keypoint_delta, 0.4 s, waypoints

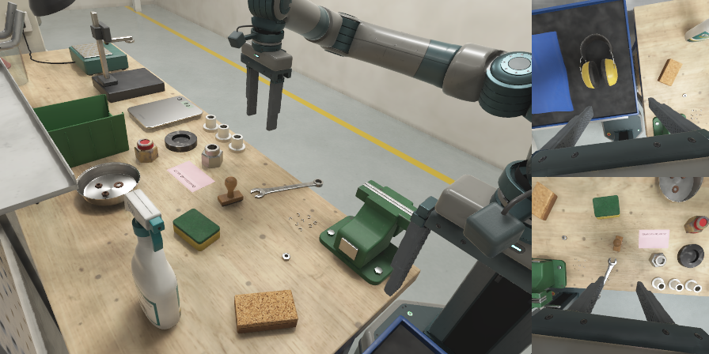R 21 390 747, 1 100 0, -58 1 81, 74. L 232 344 200, 0 100 0, -64 0 76, 128. Camera 597, 5 61 79, 100 -8 0

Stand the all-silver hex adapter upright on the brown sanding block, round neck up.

R382600578477500490516500511 L500500500500500500500500500
